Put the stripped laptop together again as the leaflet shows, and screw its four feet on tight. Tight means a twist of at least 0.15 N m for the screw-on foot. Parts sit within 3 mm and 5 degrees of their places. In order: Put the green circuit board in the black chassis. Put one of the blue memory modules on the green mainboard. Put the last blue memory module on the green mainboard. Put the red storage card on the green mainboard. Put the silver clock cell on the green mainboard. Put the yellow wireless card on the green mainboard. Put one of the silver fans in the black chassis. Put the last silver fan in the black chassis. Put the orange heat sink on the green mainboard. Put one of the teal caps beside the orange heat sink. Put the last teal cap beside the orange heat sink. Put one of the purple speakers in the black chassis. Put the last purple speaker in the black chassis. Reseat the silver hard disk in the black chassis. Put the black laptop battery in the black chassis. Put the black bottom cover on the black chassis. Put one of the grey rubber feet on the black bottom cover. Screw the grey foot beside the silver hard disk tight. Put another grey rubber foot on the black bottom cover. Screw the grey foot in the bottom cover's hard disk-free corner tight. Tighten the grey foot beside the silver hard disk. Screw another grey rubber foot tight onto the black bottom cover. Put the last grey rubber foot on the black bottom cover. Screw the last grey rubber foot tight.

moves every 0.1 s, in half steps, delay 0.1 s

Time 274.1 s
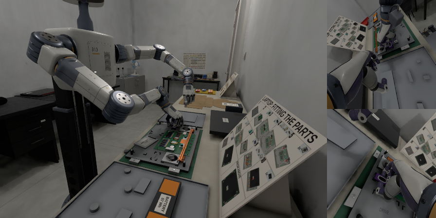C517 R517596458498600502594503465009t517530606i518563607m506545563r490542556l478542551e456545392 L536573497500600500508500600034t515487609i515420610m506456575r490460566l479461560e489488570

hold
hold
R504500501
R504502501
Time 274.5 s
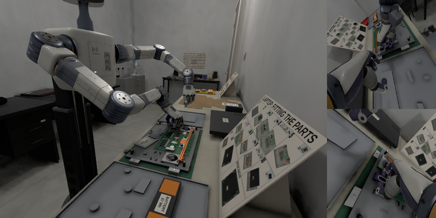C517 R517596459498600502594503465009t517530606i518562607m506545563r490542556l478542551e456545392 L536573497500600500508500600034t515487609i515420610m506456575r490460566l479461560e489488570

R503506500
hold
R503508500
R500508500
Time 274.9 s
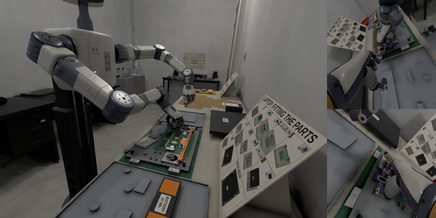C517 R517596459498600502594503465009t517529606i518562607m506545563r490542556l478542551e456545392 L536573497500600500508500600034t515487609i515420610m506456575r490460566l479461560e489488570

R500510500t500503498i501496499
hold
R500508500
R501506498
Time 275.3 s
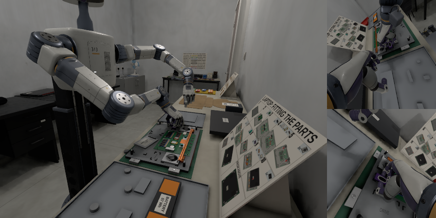C517 R517596459498600502594502465009t517530606i518563608m506545563r490542556l478542551e456545392 L536573497500600500508500600034t515487609i515420610m506456575r490460566l479461560e489488570

R501504496
R504506495
R501504496
R500502497
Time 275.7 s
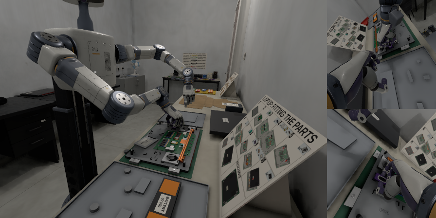C517 R517596458498600502594503465009t517530606i518562608m506545563r490542556l478542551e456545392 L536573497500600500508500600034t515487609i515420610m506456575r490460566l479461560e489488570

hold
R500506500
R500508500
hold
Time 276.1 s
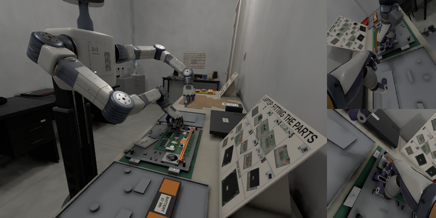C517 R517596458498600502594503465009t517530606i518563608m506545563r490542556l478542551e456545392 L536573497500600500508500600034t515487609i515420610m506456575r490460566l479461560e489488570

hold
R497506500
hold
hold
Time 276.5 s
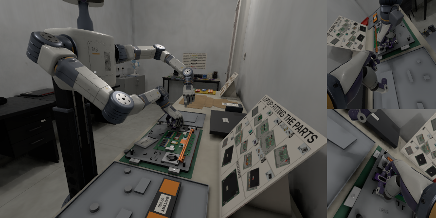C517 R517596458498600502594502465009t517530606i518563608m506545563r490542556l478542551e456545392 L536573497500600500508500600034t515487609i515420610m506456575r490460566l479461560e489488570

R499502502
R499502504
hold
R500500503
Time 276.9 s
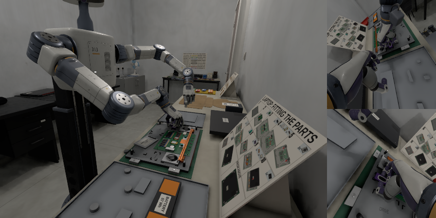C517 R517596459498600502594503465009t517530606i518563608m506545563r490542556l478542551e456545392 L536573497500600500508500600034t515487609i515420610m506456575r490460566l479461560e489488570

R502500504
R502504504
R500506503
R500506503
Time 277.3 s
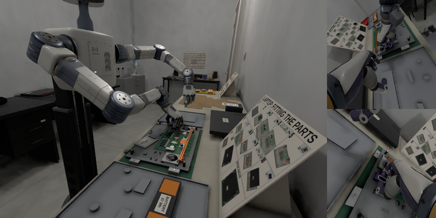C517 R517596459498600502594503465008t517530606i518563608m506545563r490542556l478542551e456546392 L536573497500600500508500600034t515487609i515420610m506456575r490460566l479461560e489488570

hold
R502506501
R504504501
R502504501
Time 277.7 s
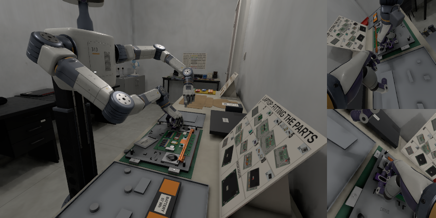C517 R517596459498600502594503465008t517531606i518563608m506545563r490542556l478542551e456546392 L536573497500600500508500600034t515487609i515420610m506456575r490460566l479461560e489488570

hold
R500506500
R500508500
hold
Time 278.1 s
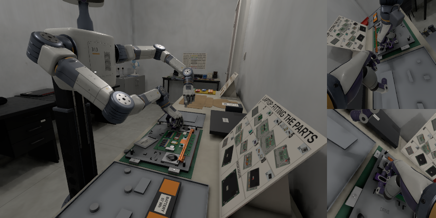C517 R517596459498600502594503465008t517530606i518563608m506545563r490542556l478542551e456546392 L536573497500600500508500600034t515487609i515420610m506456575r490460566l479461560e489488570

R503506500
R504504498
R503506497
hold
R501508498
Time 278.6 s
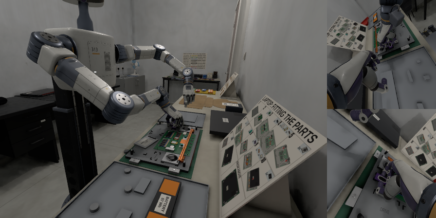C517 R517596459498600502594502465008t517530606i518562608m506545563r490542556l478542551e456546392 L536573497500600500508500600034t515487609i515420610m506456575r490460566l479461560e489488570

R500508497
R500510497
R504508495
R503506497
R500506497
hold
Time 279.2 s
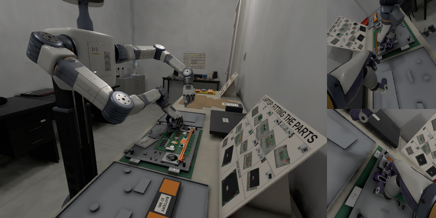C517 R517596459498600502594502465008t517530606i518562608m506545563r490542556l478542551e456546392 L536573497500600500508500600034t515487609i515420610m506456575r490460566l479461560e489488570

R500508497
R500510497
hold
R502506494
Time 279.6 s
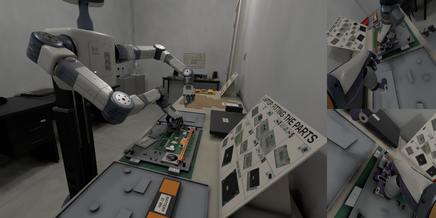C517 R517596459498600502594502465008t517530606i518562608m506545563r490542556l478542551e456546392 L536573497500600500508500600034t515487609i515420610m506456575r490460566l479461560e489488570

R501506496
R501508496t501502499i500495498
R500508497
R500510497
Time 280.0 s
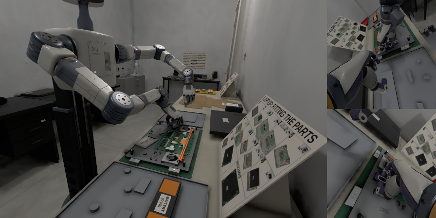C517 R517596459498600502594502465008t518530606i518562608m506545563r490542556l478542551e456546392 L536573497500600500508500600034t515487609i515420610m506456575r490460566l479461560e489488570

hold
R498508496
R500506494
hold
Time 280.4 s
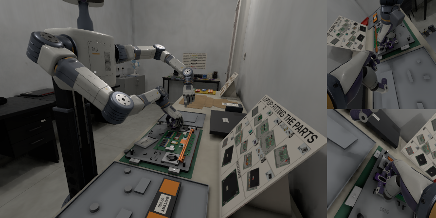C517 R517596459498600502594502466008t518530606i518562608m506545563r490542556l478542551e456546392 L536573497500600500508500600034t515487609i515420610m506456575r490460566l479461560e489488570

R500508497
hold
R501510498
hold
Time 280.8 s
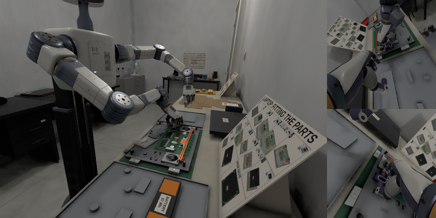C517 R517596459498600502594502465008t518530607i518562608m506545563r490542556l478542551e456546392 L536573497500600500508500600034t515487609i515420610m506456575r490460566l479461560e489488570

R498508496
R501506496
hold
R501508498
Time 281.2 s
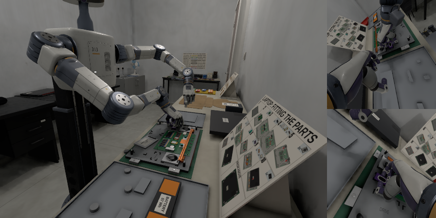C517 R517596459498600502594503465008t518530607i518562608m506545563r490542556l478542551e455546392 L536573497500600500508500600034t515487609i515420610m506456575r490460566l479461560e489488570

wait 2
R500508497
R498506499
R500506497
hold
R501508498
hold
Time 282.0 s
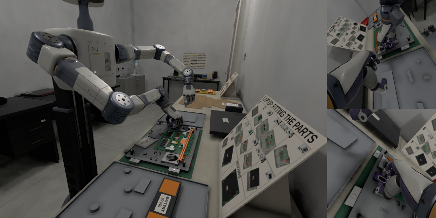C517 R517596459498600502594503465008t518530607i518562608m506545563r490542556l478542551e455546392 L536573497500600500508500600034t515487609i515420610m506456575r490460566l479461560e489488570

R501510498
R500508497
R500506500t500503498i501496499
hold
hold
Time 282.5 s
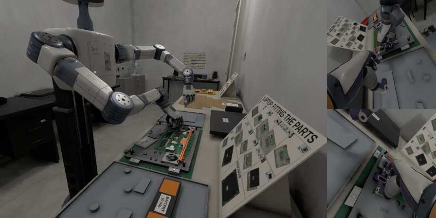C517 R517596459498600502594502465008t518530607i518562608m506545563r490542556l478542551e455546392 L536573497500600500508500600034t515487609i515420610m506456575r490460566l479461560e489488570

R500508500
hold
R500510500
R502508501
R502506504
hold
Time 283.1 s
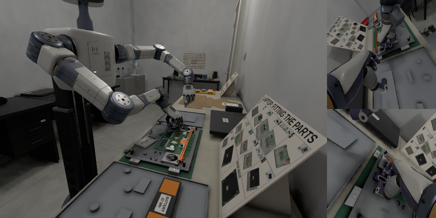C517 R517596459498600502594502465008t518530606i518562608m506545563r490542556l478542551e455546392 L536573497500600500508500600034t515487609i515420610m506456575r490460566l479461560e489488570

R503504503
R504502501
R503504500
R501506498
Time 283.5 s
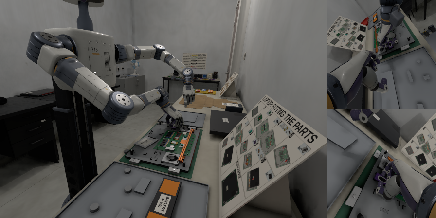C517 R517596459498600502594503465008t518530607i518562608m506545563r490542556l478542551e456546392 L536573497500600500508500600034t515487609i515420610m506456575r490460566l479461560e489488570

R500508500
hold
R501508498
R504506498
R505506497
R505504497
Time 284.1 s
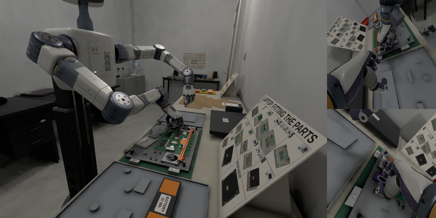C517 R517596459498600502594503465008t518530607i518562608m506545563r490542556l478542551e455546392 L536573497500600500508500600034t515487609i515420610m506456575r490460566l479461560e489488570

R504502498
R501504498
hold
R501506498
